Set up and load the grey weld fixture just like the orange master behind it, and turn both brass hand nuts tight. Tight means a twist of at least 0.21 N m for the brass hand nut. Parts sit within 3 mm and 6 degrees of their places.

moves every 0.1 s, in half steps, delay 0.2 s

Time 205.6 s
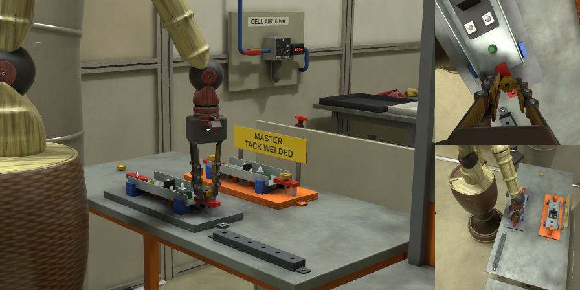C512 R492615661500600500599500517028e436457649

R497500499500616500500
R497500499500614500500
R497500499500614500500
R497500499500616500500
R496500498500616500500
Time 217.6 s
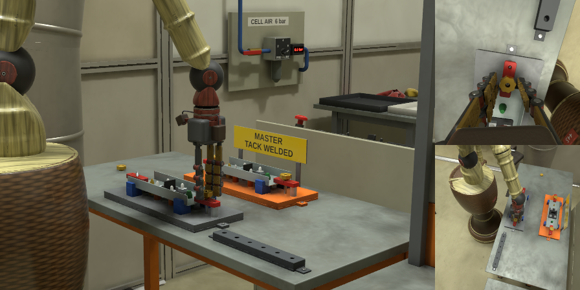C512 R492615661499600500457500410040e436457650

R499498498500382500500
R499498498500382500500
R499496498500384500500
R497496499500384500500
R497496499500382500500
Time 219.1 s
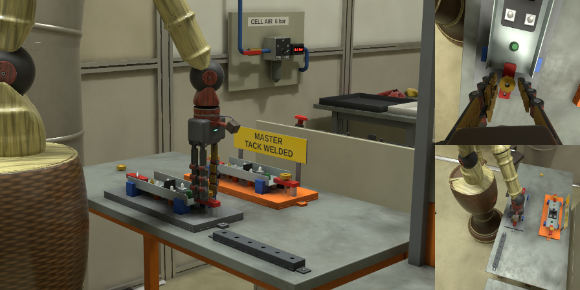C512 R492615661500600500541500591040e437457649

hold
hold
R497498499500500500480
hold
hold
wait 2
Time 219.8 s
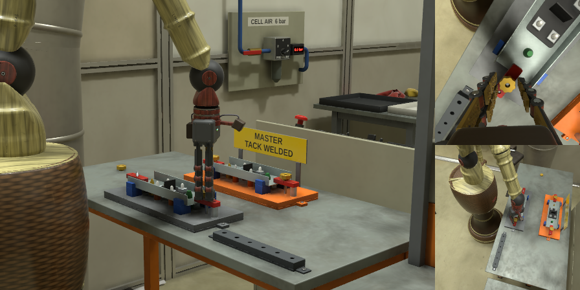C512 R492615661500600500520500598040e437457649

hold
hold
hold
R497496499500508500500
R497496499500548500500
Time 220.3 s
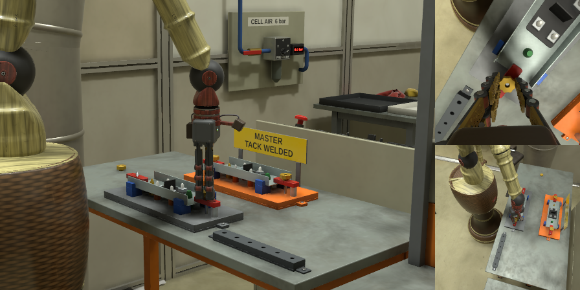C512 R492615661500600500520500598029e437457649

R499496498500590500500
R499496498500614500500
R499496498500618500500
R500496500500618500500
R500496500500618500500
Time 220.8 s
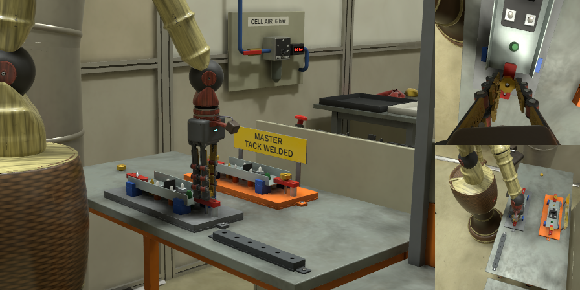C512 R492615661500600500575500566028e437457649

R497496499500618500500
R497496499500618500500
R497496499500616500500
R497496499500618500500
R497496499500618500500
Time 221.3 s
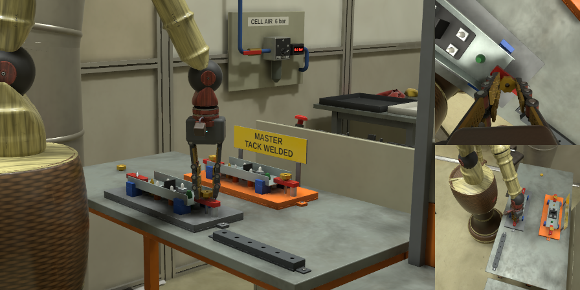C512 R492616661500600500595500468028e436457649

R497496499500618500500
R497498499500618500500
R497498499500618500500
R497498499500618500500
R497498499500618500500
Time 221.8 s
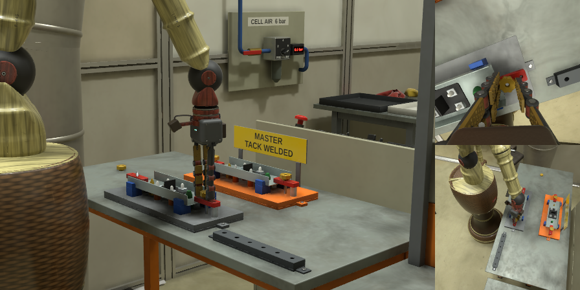C512 R492616661500600500518500402028e437457650

R497498499500618500500
R497498499500618500500
R497498499500618500500
R497498499500618500500
R497498499500618500500
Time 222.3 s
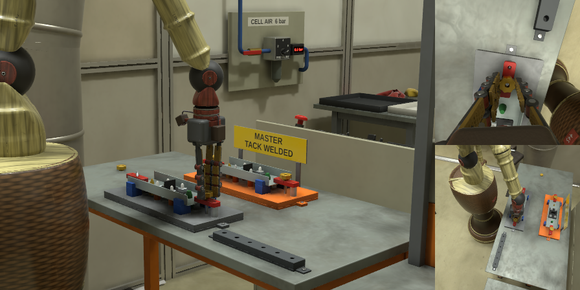C512 R492616661500600500423500436028e437458650

R500498500500618500500
R500498500500618500500
R498498501500618500500
R498498501500618500500
R498498501500610500500
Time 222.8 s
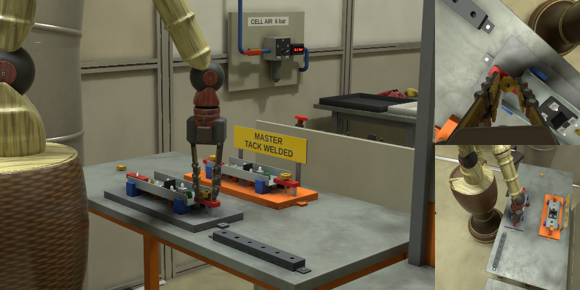C512 R491616661500600500407500536028e437458649

R499498498500570500500
R499498498500528500500
hold
hold
R499498498500498500514
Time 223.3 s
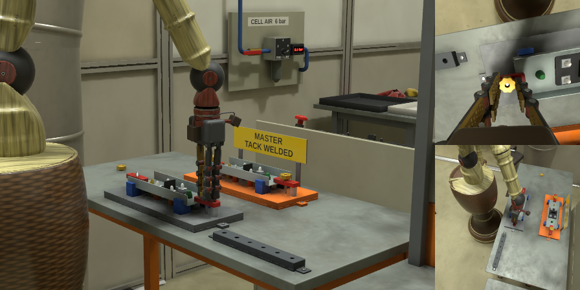C512 R491616661500600500446500584028e437458649

R499498498500498500511
hold
hold
R497496499
hold
R497496499500492500500
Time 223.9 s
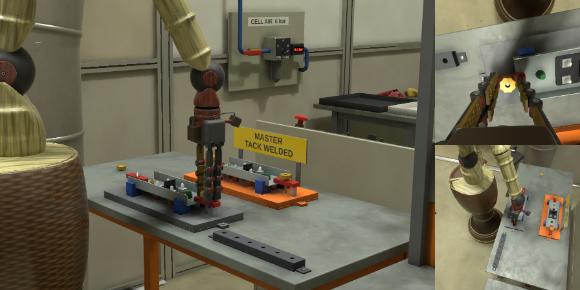C512 R492616661500600500445500584040e437458649

R497498499500454500500
R500498500500412500500
R500496500500388500500
R499496498500382500500
R497496499500382500500
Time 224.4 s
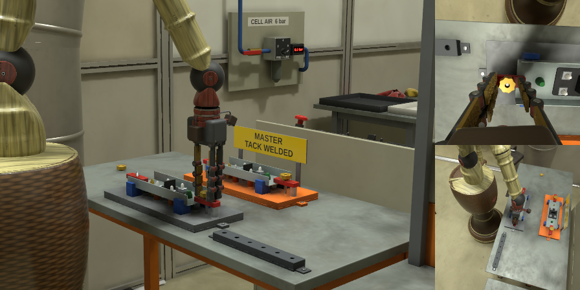C512 R492616661500600500416500554040e437458649

R497498499501382502500
R497498499501382502500
R499498498500382500500
R499498498502382499500
R497496499500384500500
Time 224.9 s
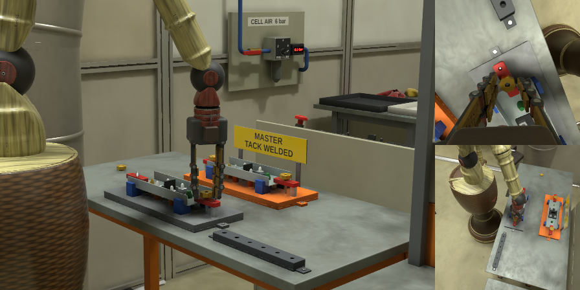C512 R491616661499600500412499453040e437458650

R497496499500384500500
R499496498500382500500
R499498498500382500500
R499498498500382500500
R499498498500382500500
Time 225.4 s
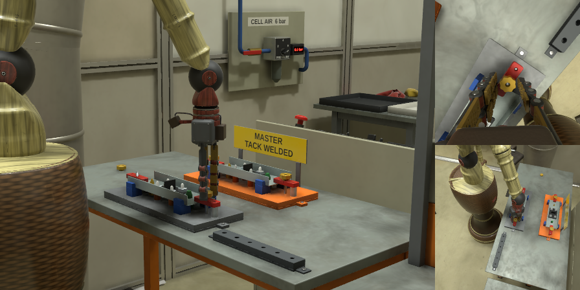C512 R492616661500600500498500400040e437457650

R499496498500384500500
R500496500500384500500
R498496501500382500500
R497498499500382500500
R497498499500382500500
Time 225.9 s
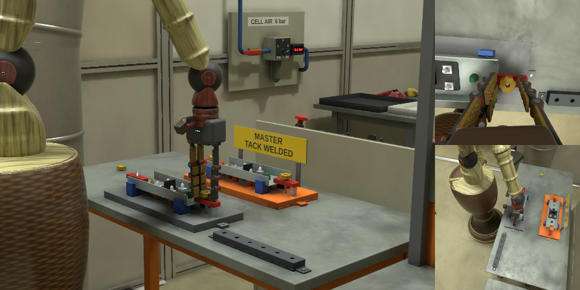C512 R492616661500600500586500448040e437457649

R499496498500382500500
R499496498500382500500
R499496498500384500500
R497498499500384500500
R497498499500382500500
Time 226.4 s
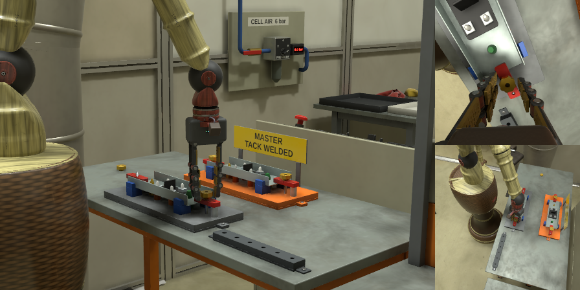C512 R492616661500600499587500550040e437457649

R497498499501390502500
R499496498500430500500
R499496498502472499500
hold
R497498499500500500500
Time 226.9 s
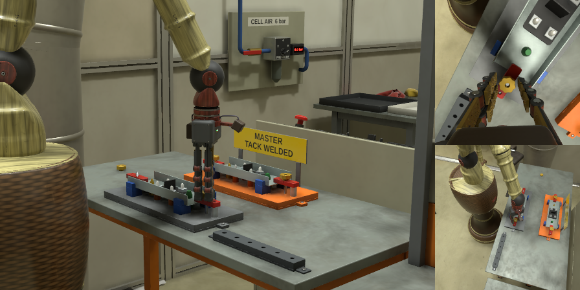C512 R492616661500600500521500598040e437457649

hold
hold
R500496500500500500481
hold
R497496499
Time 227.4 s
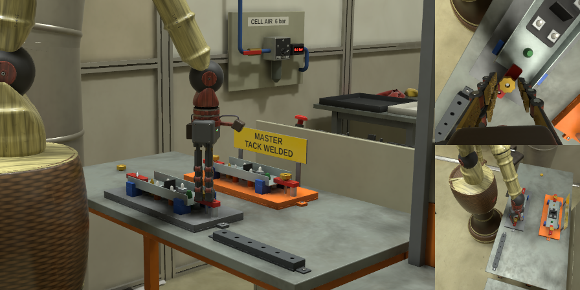C512 R492616661500600500521500598040e437457649

hold
hold
hold
hold
hold
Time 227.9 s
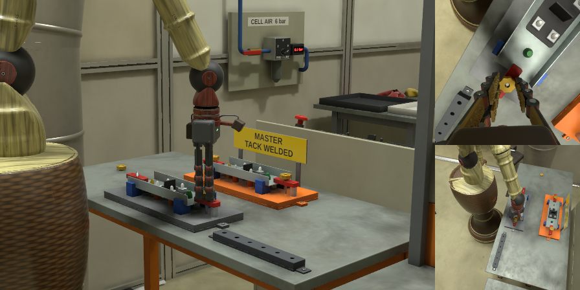C512 R491616661500600500521500598029e437457649

R499498498500508500500
R500498500500548500500
R500498500500590500500
R500498500500612500500
R500498500500618500500
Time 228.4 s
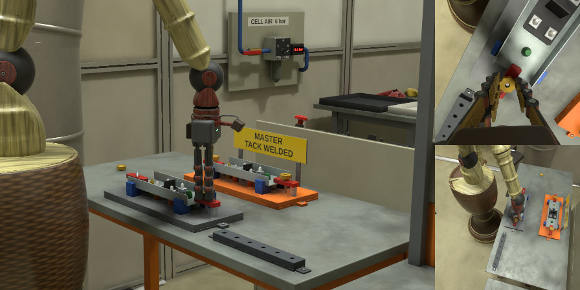C512 R492616661500600500542500591029e437457649

R500498500500618500500
R497498499500618500500
R497498499500618500500
R497498499500618500500
R497498499500616500500
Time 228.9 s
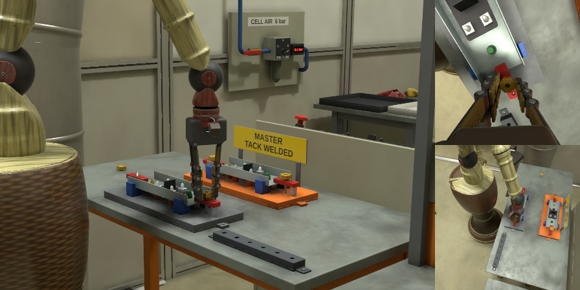C512 R492616661500600500600500509029e437457649

R497498499500616500500
R497498499500618500500
R497498499500618500500
R497498499500618500500
R497498499500618500500
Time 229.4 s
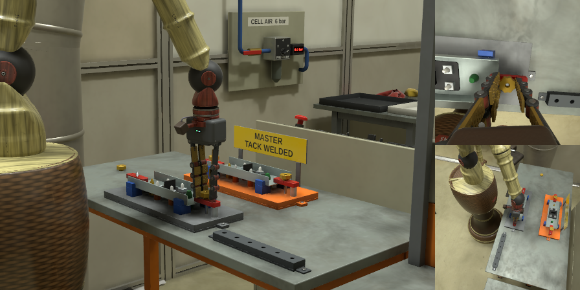C512 R492616661500600500557500418029e437457649

R498498501500618500500
R498498501500618500500
R498498501500618500500
R498498501500618500500
R498498501500618500500
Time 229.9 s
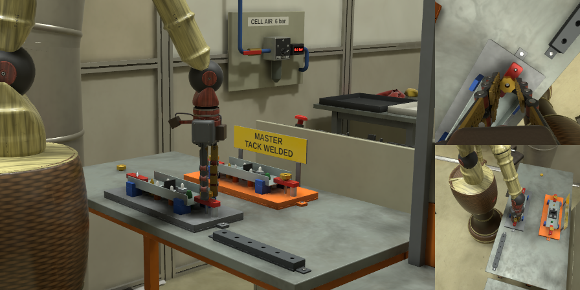C512 R492616661500600500456500410029e437457650

R498498501500618500500
R498498501500618500500
R498498501500616500500
R498498501500616500500
R498498501500618500500
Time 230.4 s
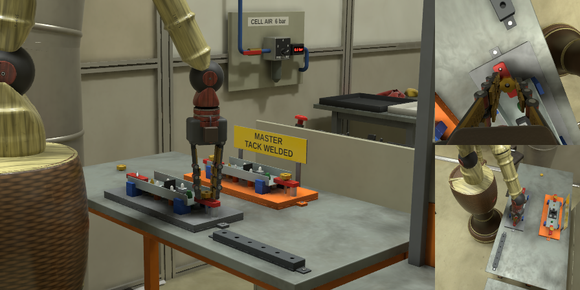C512 R491616661500600500400500494029e437458649

R498498501500618500500
R498498501500610500500
R498498501500572500500
hold
hold
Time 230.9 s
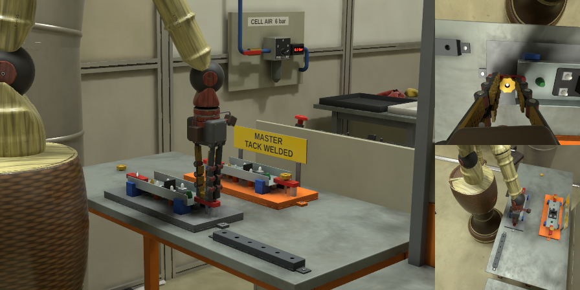C512 R491616661500600500441500581029e437458649

hold
R498496501500500500515
R498496501500500500511
hold
hold
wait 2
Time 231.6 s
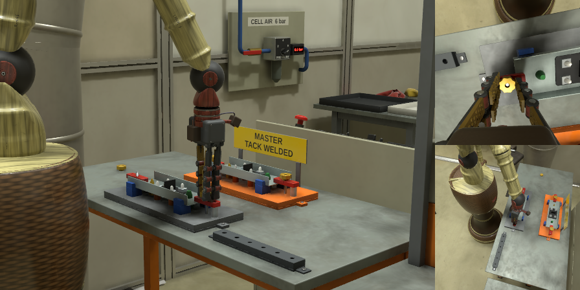C512 R491616661500600500446500584030e437458649

hold
R499498498
R499498498502474499500
R499498498500430500500
R497496499500396500500
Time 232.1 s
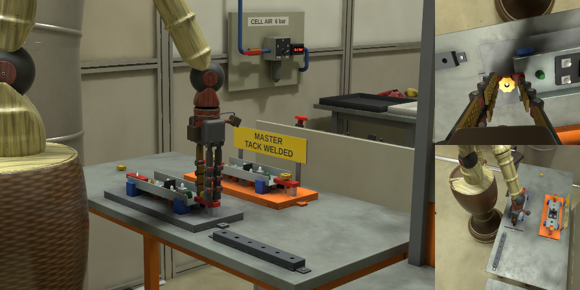C512 R491616661500600500440500580040e437458649

R498496501500384500500
R499498498500382500500
R499498498500382500500
R499498498501382502500
R499496498501382502500
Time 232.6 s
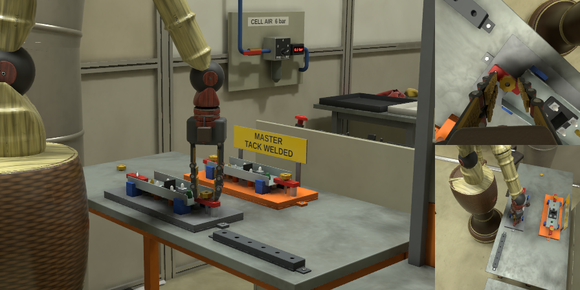C512 R491616661500600500400500493040e437458650

R499496498500384500500
R497496499500384500500
R497498499500382500500
R499498498500382500500
R499498498500382500500
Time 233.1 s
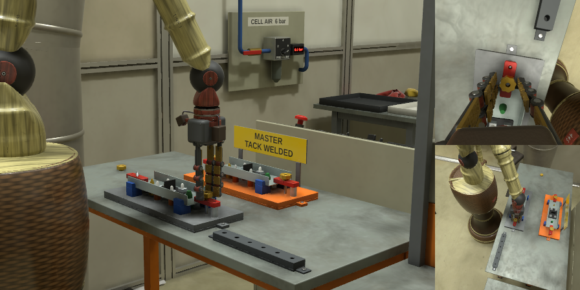C512 R492616661499600500457500410040e437458650

R499496498500382500500
R497496499502382499500
R497496499502384499500
R499498498500384500500
R500498500500382500500
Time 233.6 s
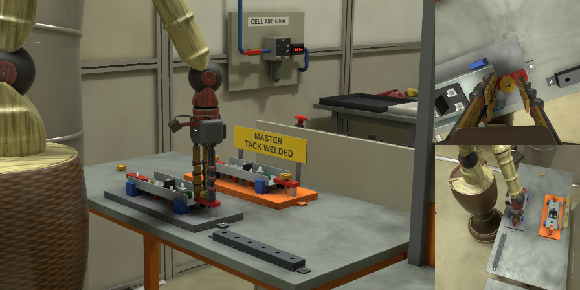C512 R492616661500600500557500418040e437457649

R500498500500382500500
R497496499500382500500
R497496499500382500500
R497496499500382500500
R499498498500382500500
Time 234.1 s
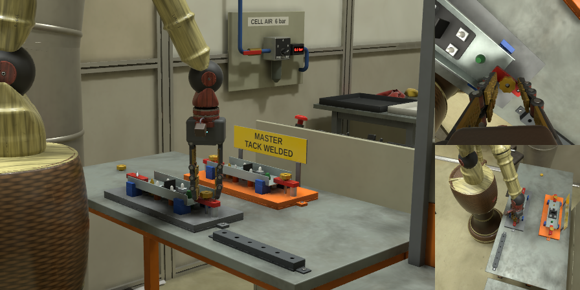C512 R492616661500600500600500510040e437457649

R499498498500384500500
R499498498502384499500
R497496499502382499500
R497496499500406500500
R498496501500452500500
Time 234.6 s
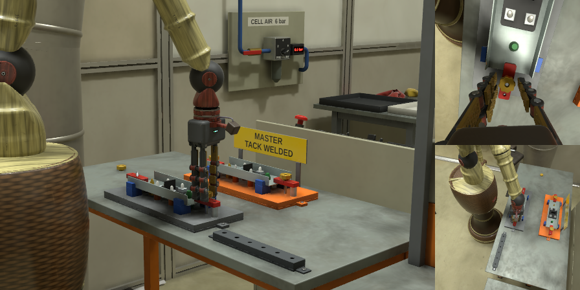C512 R492616661500600500540500591040e437458649

hold
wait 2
R497498499500500500460
hold
hold
R499496498
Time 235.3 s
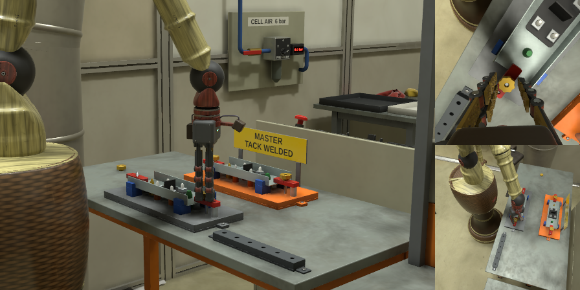C512 R492616662500600500520500598040e437458649

hold
hold
hold
hold
R500496500500526500500
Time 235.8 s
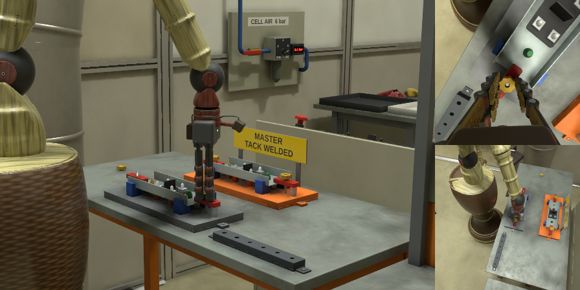C512 R492616661500600500520500598029e437458649

R499496498500570500500
R499496498499602498500
R499496498499614498500
R499496498500616500500
R498496497500616500500
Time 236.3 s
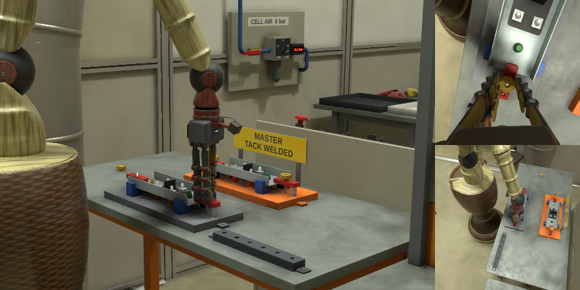C512 R492616661500600500566500575028e437458649

R498496497500614500500
R496496498500614500500
R496496498500616500500
R496496498500616500500
R496496498500616500500
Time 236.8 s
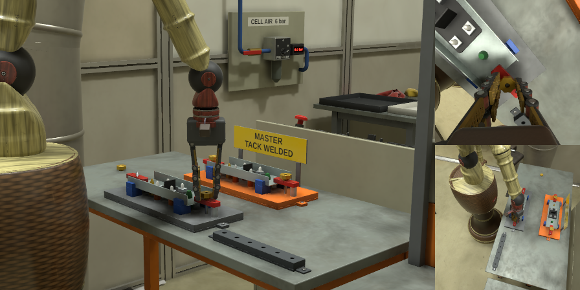C512 R492616661500600500598500481028e437457649

R496496498500616500500
R496496498500616500500
R496496498500616500500
R494496499500616500500
R496496501500614500500
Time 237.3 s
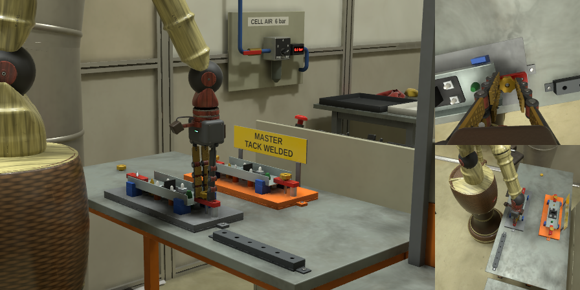C512 R492616661500600500533500406028e437457649

R496496501498614501500
R496496501498616501500
R497496499500616500500
R497496499500616500500
R497496499500610500500
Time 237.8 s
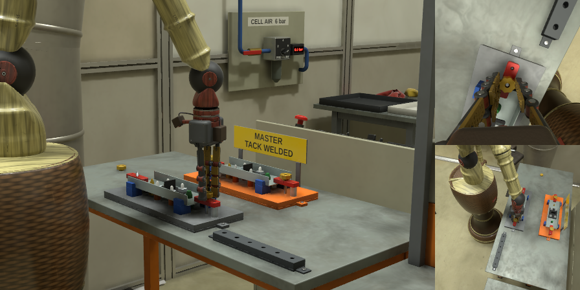C512 R492616661500600500436500423028e437458650

R498496501500602500500
R498496501500592500500
R498496501500582500500
R498496501500572500500
R497496499500566500500
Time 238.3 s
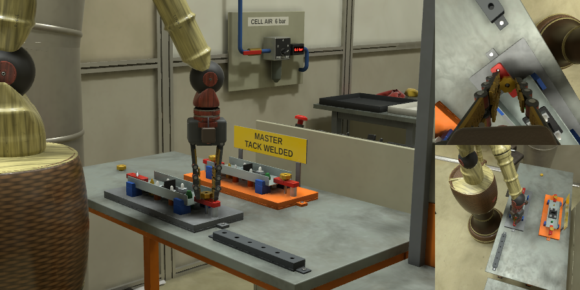C512 R491616661500600500400500503029e437458650

R497496499500558500500
R497496499500548500500
R497496499500534500500
hold
hold
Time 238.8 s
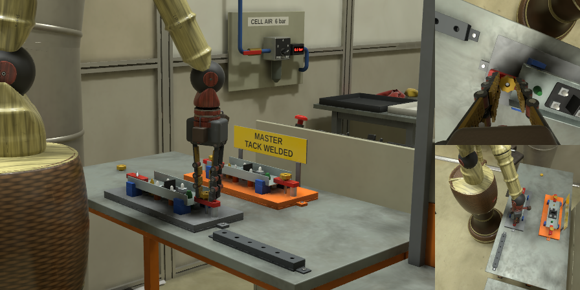C512 R492616661500600500414500551029e437458649

hold
hold
R497496499500502500514
R497496499500502500511
hold
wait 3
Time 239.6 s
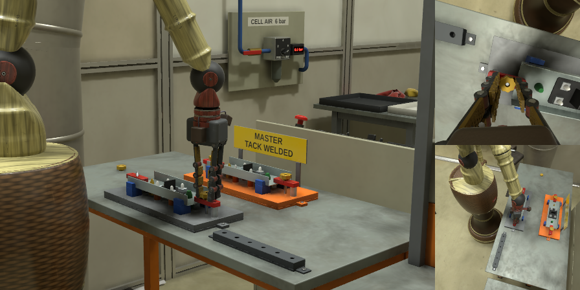C512 R491616661500600500416500554032e437458649

R499490498
R499454498
R496416508500498500500
R477416545500488500500
R452448583500472500500
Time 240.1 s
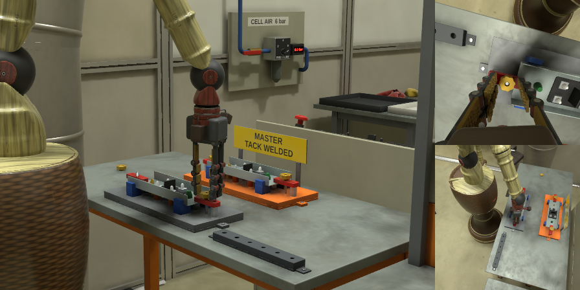C512 R492611661500600500416500555040e432453648

R441482605500448500500
R442498604501428502500
R448508591501418502500
R453508577501414502500
R458508570501410502500
